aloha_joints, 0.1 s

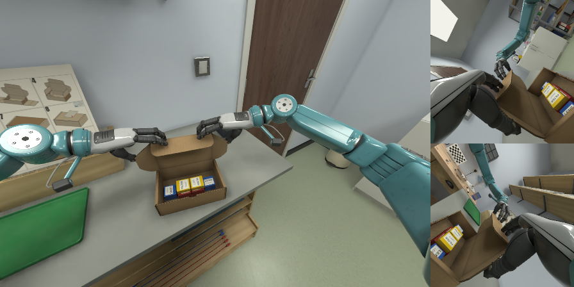R joints 73 53 -57 101 125 -46 -68, 527 -116 1062, 33 52 -78, -5 84 54, 86, tips 13 -5 124, 21 97 125, 4 97 125. L joints 91 53 -83 104 136 -31 -72, 523 78 1062, 35 -52 -78, 4 84 -54, 87, tips 14 5 124, 22 -98 125, 4 -97 125. Torso joints 277. Base. Head -15 38. Camera 162 -23 1344, 76 -21 -62, -26 -96 0
[1.596, 0.931, -1.449, 1.818, 2.367, -0.538, -1.250, 0.91, 0.014, 0.005, 0.124, 0.022, -0.098, 0.125, 0.004, -0.097, 0.125, 1.269, 0.925, -0.992, 1.756, 2.177, -0.810, -1.182, 0.90, 0.013, -0.005, 0.124, 0.021, 0.097, 0.125, 0.004, 0.097, 0.125, 0.277, 0.000, 0.000, 0.000, -0.267, 0.672]

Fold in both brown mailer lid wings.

[1.653, 0.977, -1.628, 2.006, 2.248, -0.150, -1.014, 0.76, 0.016, 0.003, 0.124, 0.021, -0.096, 0.126, 0.004, -0.097, 0.125, 1.210, 1.004, -1.066, 1.954, 2.049, -0.461, -0.949, 0.75, 0.016, -0.003, 0.125, 0.020, 0.095, 0.126, 0.004, 0.097, 0.125, 0.277, 0.000, 0.000, 0.000, -0.267, 0.672]
